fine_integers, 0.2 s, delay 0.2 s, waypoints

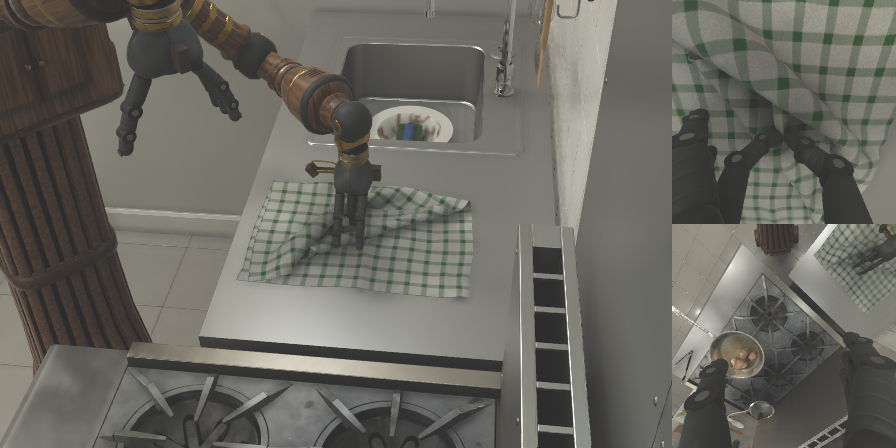R 666 29 583, 0 0 -100, 0 100 0, 126, tips 0 -75 145, 23 74 147, 0 74 147, -23 74 147. L 450 469 55, 0 0 -100, -67 74 0, 0, tips 0 11 146, 23 -87 141, 0 -7 148, -23 -85 141. Camera 1598 -367 1225, -63 43 -64, 59 80 -4
66560,2884,58284,12,-31410,4,12610,0,-7531,14509,2303,7362,14674,0,7362,14674,-2303,7362,14674,45026,46942,5516,11293,-29292,-46,0,0,1051,14613,2303,-8744,14081,0,-675,14804,-2303,-8529,14138

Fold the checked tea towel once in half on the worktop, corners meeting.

66583,2873,58272,7,-31412,2,12610,0,-7528,14510,2303,7360,14675,0,7360,14675,-2303,7360,14675,48071,47879,9278,11300,-29297,-44,0,0,-925,13632,2303,-8274,14285,0,2204,13129,-2303,-7780,14506
